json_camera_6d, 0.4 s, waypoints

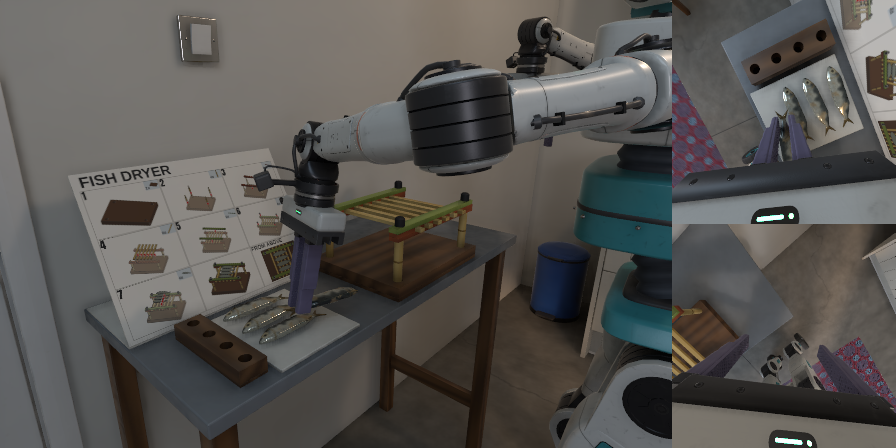R 473 -210 1124, 0 95 31, 100 -1 3, 128. L -59 128 720, -15 96 22, -51 -26 82, 17. Base. Camera 412, 0 -95 -31
{"right": {"position": [0.473, -0.210, 1.124], "rotation": [-0.027, -0.308, 0.951, 1.000, -0.010, 0.026], "gripper": 0.128}, "left": {"position": [-0.059, 0.128, 0.720], "rotation": [-0.848, -0.010, -0.529, -0.508, -0.265, 0.819], "gripper": 0.017}, "base": [0.000, 0.000, 0.000]}

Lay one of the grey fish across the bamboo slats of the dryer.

{"right": {"position": [0.473, -0.210, 1.124], "rotation": [-0.028, -0.308, 0.951, 1.000, -0.010, 0.026], "gripper": 0.128}, "left": {"position": [-0.031, 0.078, 0.771], "rotation": [-0.983, -0.134, -0.126, -0.081, -0.305, 0.949], "gripper": 0.013}, "base": [0.000, 0.000, 0.000]}
